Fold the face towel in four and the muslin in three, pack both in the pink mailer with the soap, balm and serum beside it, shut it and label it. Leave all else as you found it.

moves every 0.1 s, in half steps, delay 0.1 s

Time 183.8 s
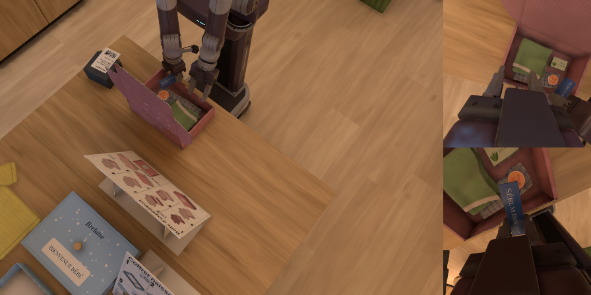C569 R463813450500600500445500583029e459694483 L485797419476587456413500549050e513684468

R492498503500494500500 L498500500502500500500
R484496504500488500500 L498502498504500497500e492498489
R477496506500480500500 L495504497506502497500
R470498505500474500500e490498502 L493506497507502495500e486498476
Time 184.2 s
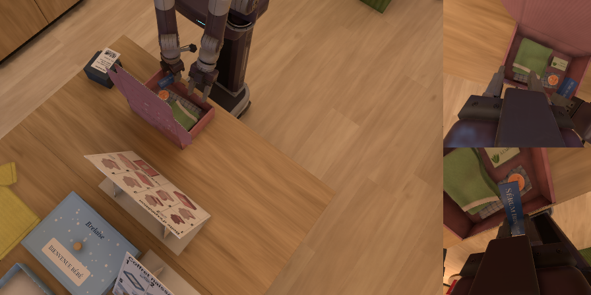C569 R461812450500600500441500581029e458694483 L485798418476587458413500549050e512684467

R464498506500470500500 L491508495507502495500
R462496504498468500500e486498504 L491510491507504495500e484502472
R464498504496468499500 L491510491507504495500
R466498501493466497500 L493510493509502495500
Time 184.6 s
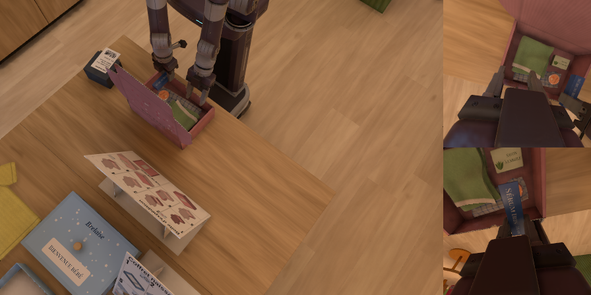C569 R453812450500600499423501564029e453693483 L483800416479591464414501551050e509684462

R468498501493466497500e484498504 L493510493507502495500e484504474
R470498501493468497500 L493510495507502495500
R469498499491468497500 L493512495507504495500e484506474
R471498496489466496500 L493510495507504495500
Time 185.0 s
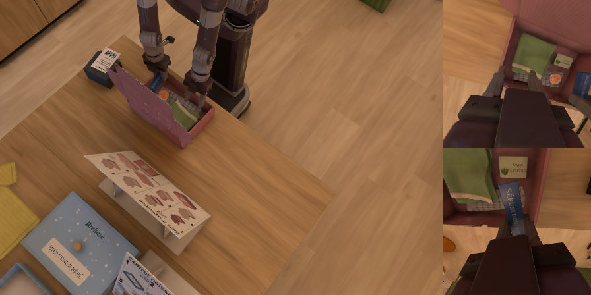C569 R446812450504600495410506543029e447693484 L481803414482594470415501553050e506685456

R475500496489466496500 L495512495507502495500
R477500497489468496500 L493512493507502495500
R481500495488468498500 L493512495507504495500
R483500493488468498500 L493510493507504495500
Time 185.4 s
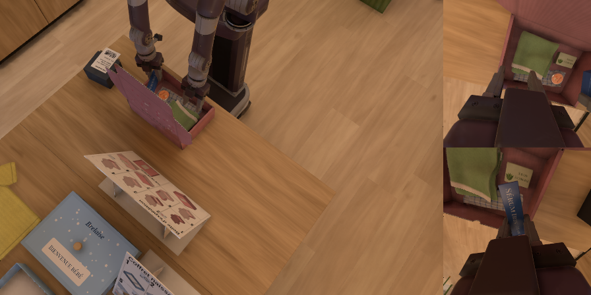C569 R441813449509599489403511522029e441693485 L480806413485596475416501554050e503687451

R483500495488468498500 L493510493507504495500
R483500493486468498500 L493512493507502495500
R483502493486468498500e476508504 L493514495507502495500e493510491
R485500492486468498500 L491514495509504495500
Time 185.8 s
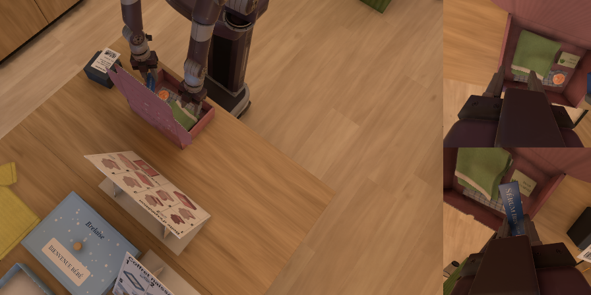C569 R438813447514597483401514498029e437694487 L478809411489598481418501557050e500690447

R487500492484468499500 L491514493509504495500
R488500490482468499500 L491514493509504495500
R488502490482470499500 L491514493507504493500
R491502491484470499500 L491518493509504493500
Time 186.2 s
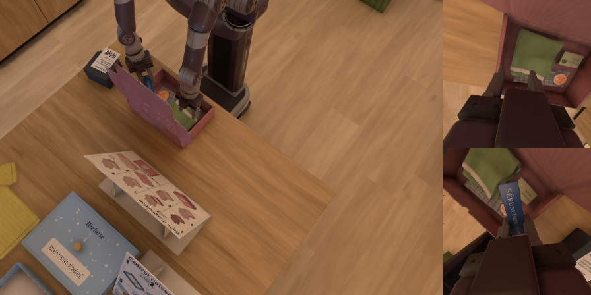C569 R434814444521594474405513470029e432697489 L476813409493599490419501559050e498694444

R491502491482470501500 L489520492511504494500
R490502489480470501500 L488520490511506494500
R493504491482472501500 L491526491509504495500
R495502491482476501500 L493534493508504497500
